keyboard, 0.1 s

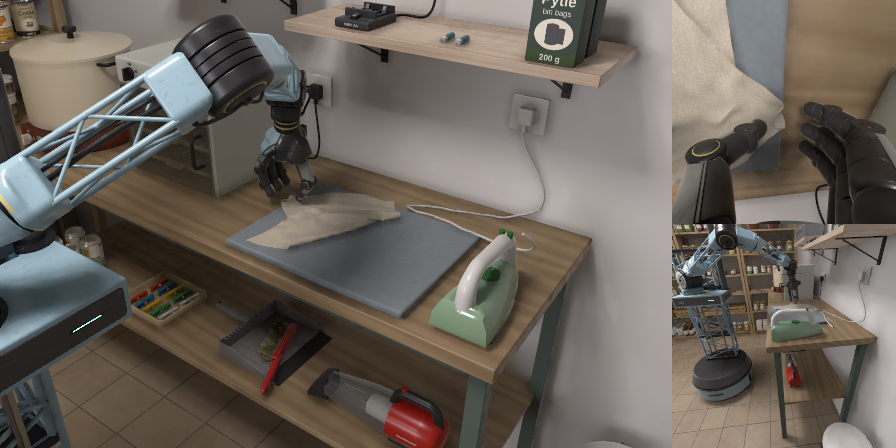R -115 718 1416, -2 98 19, -81 -13 58, 45, tips 0 -35 176, 30 33 178, 0 33 178, -30 33 178. Camera 1631, 0 50 87, 100 0 0

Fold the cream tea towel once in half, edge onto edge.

> a4 w3 x1
